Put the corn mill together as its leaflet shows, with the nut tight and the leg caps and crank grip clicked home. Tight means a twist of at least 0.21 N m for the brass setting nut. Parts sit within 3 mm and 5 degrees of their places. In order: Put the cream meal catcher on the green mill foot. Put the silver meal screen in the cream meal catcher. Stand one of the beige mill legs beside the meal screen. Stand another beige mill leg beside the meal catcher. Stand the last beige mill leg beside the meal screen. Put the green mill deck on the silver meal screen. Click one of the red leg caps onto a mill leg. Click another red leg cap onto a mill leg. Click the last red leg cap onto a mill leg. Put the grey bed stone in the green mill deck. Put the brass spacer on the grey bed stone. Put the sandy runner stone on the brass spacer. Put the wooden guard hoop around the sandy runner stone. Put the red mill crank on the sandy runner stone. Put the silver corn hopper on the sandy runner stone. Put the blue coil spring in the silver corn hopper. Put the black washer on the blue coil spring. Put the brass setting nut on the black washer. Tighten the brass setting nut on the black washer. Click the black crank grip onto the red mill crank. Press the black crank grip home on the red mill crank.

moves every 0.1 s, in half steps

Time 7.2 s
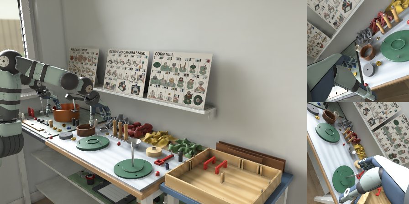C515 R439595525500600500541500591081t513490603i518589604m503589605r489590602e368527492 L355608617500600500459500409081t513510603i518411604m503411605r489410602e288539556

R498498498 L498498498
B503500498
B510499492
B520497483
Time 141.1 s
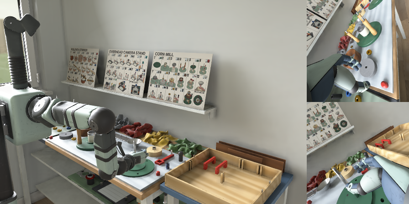C515 R479639538483521596599506516039t512513604i520565605m505565605r492534555e455573464 L340635649500600500401500488040t512487604i520434605m505434605r492466555e258595622

R505500495486504514500 L563442514500472498500
R507500493484506515500 L570442507500470498500
R507500491485506517500 L572448496500468500500
R507500491485506517500e505452532 L563456490498466502500
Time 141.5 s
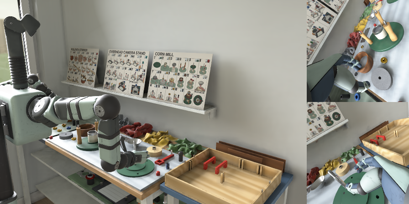C515 R481640537484530594598518511039t512513604i520565605m505565605r492534555e458564472 L355624650500600500405500468040t512487604i520434605m505434605r492466555e267579634

R507500493485504517500 L552468483494466503500
R507498493484504515500 L545476478490466504500
R505498495485504517500 L542482475491466506500
R507498495485506517500 L540488473491466506500
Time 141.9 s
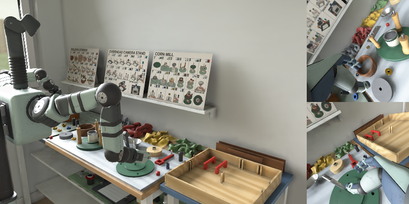C515 R482640535483538591595531505039t512513604i520565605m505565605r492534555e458554479 L365619646497600495416494446040t512487604i520434605m505434605r492466555e281561641

R507498493484506515500 L540492471491466506500
R507498491484504515500 L539490467491466506500
R507498493485504517500 L539488465491466506500
R507498493485506517500 L539488465491466506500
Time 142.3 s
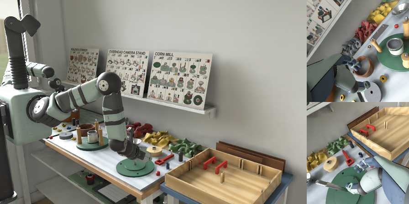C515 R484640534481546587591542498039t512513604i520565605m505565605r492534555e457546487 L374617640494599487432487428040t512487604i520434605m505434605r492466555e299545643

R505498493484506515500 L539492467491466506500
R505498493486504514500 L541492467491466506500
R505498495485504517500 L541492465491466506500e587452472
R507500495485504517500 L539492465491466506500e581452462
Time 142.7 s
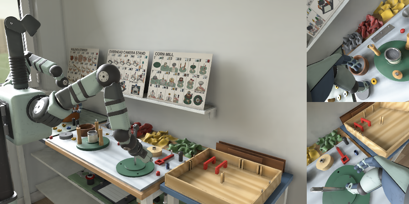C515 R486641532478553582585552489039t512513604i520565605m505565605r492534555e456540495 L383615632494598479452479415040t512487604i520434605m505434605r492466555e318535638

R507500495485506517500 L540492469491466506500
R505498493485506517500 L540492469491466506500
R505498495484504515500 L540492469491466506500
R506500497484504515500 L541492467491466506500e567486465
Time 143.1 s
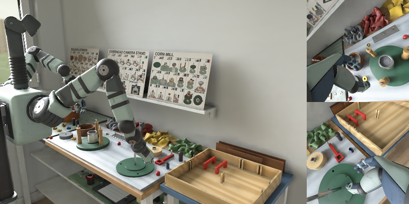C515 R488641531475559577578560480039t512513604i520565605m505565605r492534555e454536502 L392614626496596472475471407040t512487604i520434605m505434605r492466555e333529631

R504500497484504515500 L543492467491468506500e565490463
R504500497485506517500 L548496460488468504500e563494463
R504502497485506517500 L553498455488468500500e562494459
R504502497485504517500 L561502450488470498500e563502461
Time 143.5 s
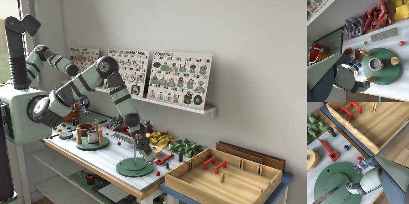C515 R489642530470564571569566470039t512513604i520565605m505565605r492534555e453534509 L402613617501593464498464407040t512487604i520434605m505434605r492466555e346527623

R503504495484504515500 L566502447485472496500
R504508497484504515500 L570506444483472495500
R506512497485506517500 L570506446485472494500
R506518497485506517500 L570508446485472494500
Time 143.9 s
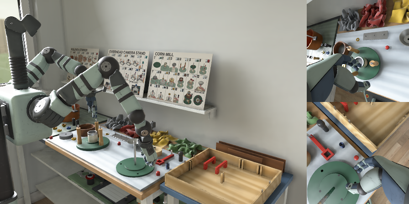C515 R490644529465567565560569460039t512513604i520565605m505565605r492534555e453535514 L418614606511589455516454413040t512487604i520434605m505434605r492466555e358530617

R504524497484504515500 L572508444485472494500
R502528500484504515500 L572508444485472494500
R498530500484504515500 L570508444485472494500
R496528499486504514500 L564514447485470494500
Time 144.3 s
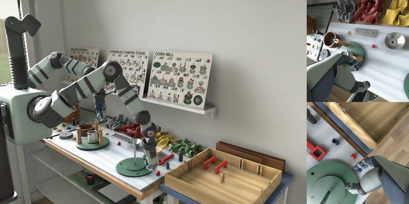C515 R491650529459570559551571451039t512513604i520565605m505565605r492534555e455541519 L434616594524583450531444423040t512487604i520434605m505434605r492466555e370537610

R496524501490504512500 L558522448483470495500
R498516500491504508500 L548538458485474494500
R498510500495502505500 L537556468487478494500
R498502500496500503500 L519574483491486493500e527566514
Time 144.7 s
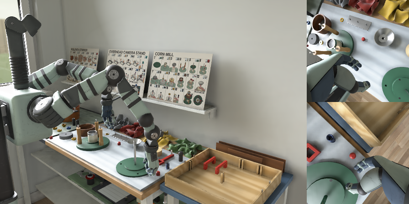C515 R491654529456571555545571445039t512513604i520565605m505565605r492534555e457544521 L445623585536577447543436436040t512487604i520434605m505434605r492466555e378547606

L507588493493490495500
R496498501500500500500 L496594503495492495500
L493594505495494495500
L493578505495494495500
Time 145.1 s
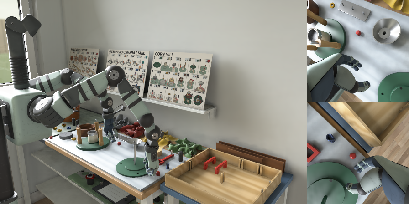C515 R491655529455571555544571445039t512513604i520565605m505565605r492534555e457545521 L446642584542573446544431442040t512487604i520434605m505434605r492466555e381560611

L494564503
L494546503498496498500
L494534501
L494518501500498498500
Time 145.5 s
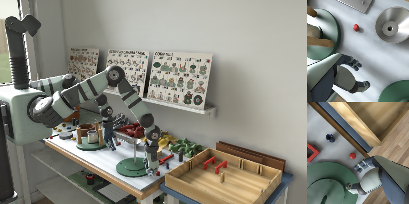C515 R491655529455571555544571445039t512513604i520565605m505565605r492534555e457545521 L446653585544571445545430445040t512487604i520434605m505434605r492466555e381567613

hold
hold
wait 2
L496498501
L494498503
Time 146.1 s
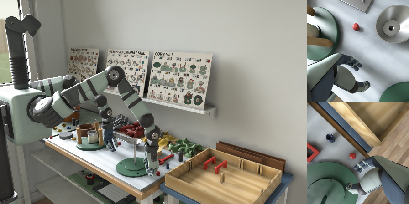C515 R491655529455571555544571445039t512513604i520565605m505565605r492534555e457545521 L446654585545571446545429445040t512487604i520434605m505434605r492466555e381568613

hold
L494498501
hold
hold
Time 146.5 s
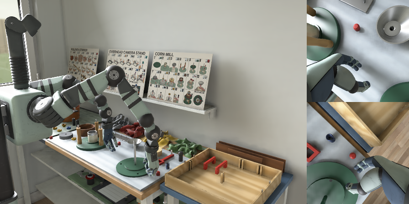C515 R491655529455571555544571445039t512513604i520565605m505565605r492534555e457545521 L445654585545571446545429445040t512487604i520434605m505434605r492466555e381568614

hold
R496502501 L496504499
R496506501 L496508499
R496508499 L498512498
R498506498 L498512500
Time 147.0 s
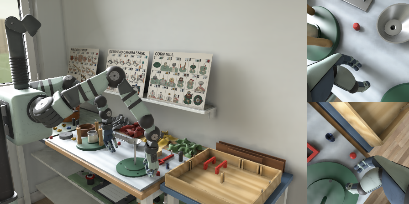C515 R491656529455571555544571445039t512513604i520565605m505565605r492534555e458546521 L445656585545571446545430445040t512487604i520434605m505434605r492466555e381569614

R498506500 L498510500
R498504500 L496504501
R498504500 L496502501
L496502501
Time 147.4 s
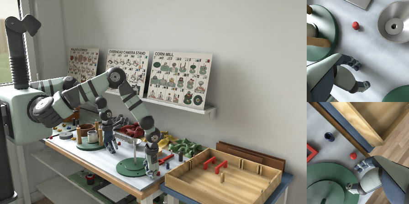C515 R491657529455571555544571445039t512513604i520565605m505565605r492534555e458547521 L445657585545571446545430445040t512487604i520434605m505434605r492466555e381570614

R496502499 L498502500
R496502499 L498502498
L498502498
R498498500 L498498500m500499501
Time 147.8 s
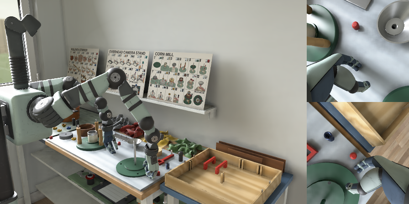C515 R491658529455571555544571445039t512513604i520565605m505565605r492534555e459547521 L445658585545571446545430445040t512487604i520434605m505435605r492466555e381570613

hold
Rm500501501
hold
Rm500502501
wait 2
R498494500 L498496498
R496492501t500498500i500502500m500503499 L498492498t500501500i500498500m500498500
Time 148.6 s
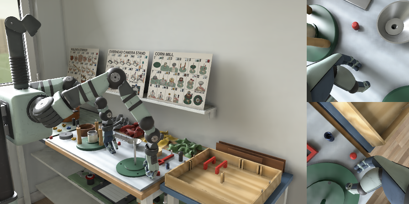C515 R491657529455571555544571445040t512513604i520565605m505566606r492534555e458547521 L446658585545571446545430445040t512487604i520434605m505434606r492466555e381570614

R494490503t500495500i500505500m500505499 L496490499t500505500i500495500m500494499
R491490506t500492500i500509500m500508499 L496492501t500508500i500492500m500492499
R491490508t500489500i500511500m500510500 L496492501t500511500i500490500m500490500
R491492510t500489500i500511500m500510500 L496492501t500511500i500490500m500490500
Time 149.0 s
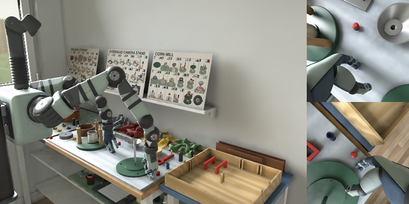C515 R490656530455571555544571445055t512506604i520574605m505574605r492534555e458545522 L446656585545571446545430445055t512494604i520427605m505426605r492466555e381569614

R491492510 L496492499i500493500
R491490508 L498492498
R493492505 L498492498
R494496501
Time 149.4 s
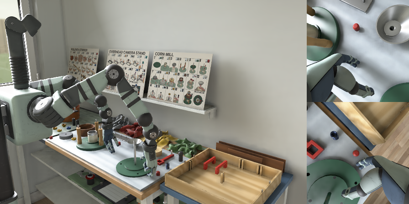C515 R489655531456571555544571445069t512498604i520581605m505580605r492534555e457544522 L446655585545571446545429445070t512502604i520420606m505420605r492466555e381568614

hold
L496500501
R496500501 L496502501
hold
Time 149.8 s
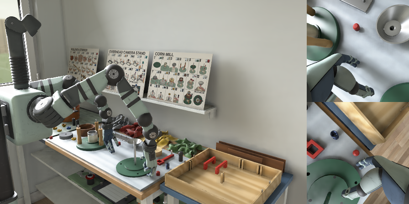C515 R489655531455571555544571445070t512498604i520581605m505580605r492534555e457544522 L446655585545571446545430445070t512502604i520420606m505419605r492466555e381568614

R496502501 L496502501
hold
L498502500
R498500498
